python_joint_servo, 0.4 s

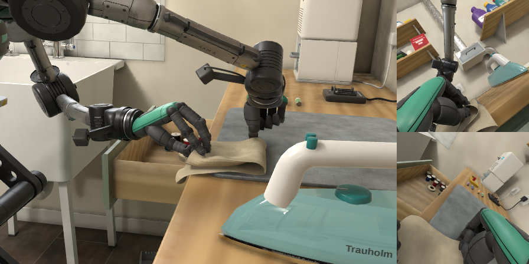R joints 99 -10 -145 30 -163 -54 -88, 605 121 192, 1 21 -98, 3 98 21, 0, tips 21 44 80, 19 40 121, 6 44 74, -10 40 67, -22 39 60. L joints 12 25 -46 113 111 33 -94, 511 -4 206, 82 -26 -52, -49 15 -86, 0, tips 15 -38 125, 22 -50 126, 3 -50 127, -12 -47 121, -27 -49 110. Torso joints 244. Camera 607 -720 471, -13 94 -31, 99 15 3
right.servo_j([1.735, -0.180, -2.533, 0.518, -2.848, -0.938, -1.544])
right.gripper.move(0.000)
right.move_thumb(0.021, 0.044, 0.080)
right.move_index(0.019, 0.040, 0.121)
right.move_middle(0.006, 0.044, 0.074)
right.move_ring(-0.010, 0.040, 0.067)
right.move_little(-0.022, 0.039, 0.060)
left.servo_j([0.208, 0.433, -0.808, 1.971, 1.937, 0.581, -1.643])
left.gripper.move(0.000)
left.move_thumb(0.015, -0.038, 0.125)
left.move_index(0.022, -0.050, 0.126)
left.move_middle(0.003, -0.050, 0.127)
left.move_ring(-0.012, -0.047, 0.121)
left.move_little(-0.027, -0.049, 0.110)
torso.move(0.244)

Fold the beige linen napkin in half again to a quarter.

right.servo_j([1.662, -0.232, -2.549, 0.357, -2.861, -1.007, -1.517])
right.move_index(0.017, 0.046, 0.123)
left.servo_j([0.210, 0.432, -0.807, 1.969, 1.939, 0.580, -1.643])
left.move_thumb(0.017, -0.059, 0.117)
left.move_index(0.020, -0.038, 0.120)
left.move_middle(0.004, -0.041, 0.122)
left.move_little(-0.028, -0.050, 0.110)
